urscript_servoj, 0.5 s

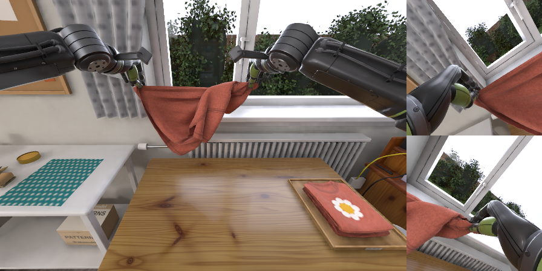R joints 119 34 -87 84 54 -66 58, 655 -160 445, 58 0 -82, 82 -2 58, 0, tips 13 42 126, 22 54 127, 2 52 127, -13 47 122, -28 49 109. L joints 136 38 -114 85 68 -49 59, 654 207 443, 57 0 -82, -82 1 -57, 0, tips 15 -41 121, 22 -49 125, 3 -46 125, -13 -47 122, -28 -49 110. Torso joints 286. Base. Head 0 29. Camera 114 -1 542, 88 0 -48, 0 -100 0
servoj([2.0684, 0.5959, -1.5241, 1.4599, 0.9403, -1.1539, 1.0086]) # right
rq_move(255) # right
set_thumb([0.013, 0.042, 0.126]) # right
set_index([0.022, 0.054, 0.127]) # right
set_middle([0.002, 0.052, 0.127]) # right
set_ring([-0.013, 0.047, 0.122]) # right
set_little([-0.028, 0.049, 0.109]) # right
servoj([2.3660, 0.6676, -1.9948, 1.4766, 1.1793, -0.8590, 1.0260]) # left
rq_move(255) # left
set_thumb([0.015, -0.041, 0.121]) # left
set_index([0.022, -0.049, 0.125]) # left
set_middle([0.003, -0.046, 0.125]) # left
set_ring([-0.013, -0.047, 0.122]) # left
set_little([-0.028, -0.049, 0.110]) # left
set_torso([0.286])
set_base([0.000, 0.000, 0.0000])
set_head([-0.0017, 0.4986])

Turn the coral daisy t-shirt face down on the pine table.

servoj([2.0691, 0.5937, -1.5241, 1.4594, 0.9394, -1.1550, 1.0091]) # right
rq_move(254) # right
set_thumb([0.021, 0.090, 0.097]) # right
set_index([0.018, 0.025, 0.113]) # right
set_middle([0.006, 0.036, 0.118]) # right
set_ring([-0.013, 0.048, 0.122]) # right
set_little([-0.027, 0.049, 0.109]) # right
servoj([2.3664, 0.6705, -1.9956, 1.4769, 1.1791, -0.8590, 1.0244]) # left
set_thumb([0.021, -0.070, 0.105]) # left
set_index([0.018, -0.024, 0.112]) # left
set_middle([0.006, -0.035, 0.119]) # left
set_head([-0.0028, 0.5006])
